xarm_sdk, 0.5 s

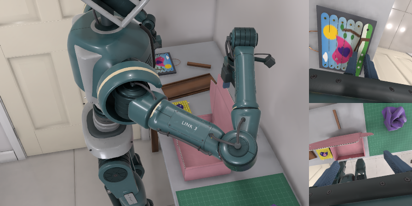R 361 -207 386, 0 0 -100, 0 -100 0, 110. L 249 492 47, 0 0 -100, -100 6 0, 17. Base. Camera -36 -935 1141, 15 71 -69, 97 -23 -3
right.set_servo_cartesian([361.4, -206.8, 386.4, -180.0, 0.0, 0.0])
right.set_gripper_position(850)
left.set_servo_cartesian([249.4, 491.5, 46.7, 180.0, -0.1, -93.2])
left.set_gripper_position(133)
base.move(0.0, 0.0, 0.0)

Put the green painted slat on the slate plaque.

right.set_servo_cartesian([361.7, -206.9, 386.2, -180.0, 0.0, 0.0])
left.set_servo_cartesian([250.1, 491.0, 31.2, 180.0, 0.0, -93.2])
left.set_gripper_position(103)
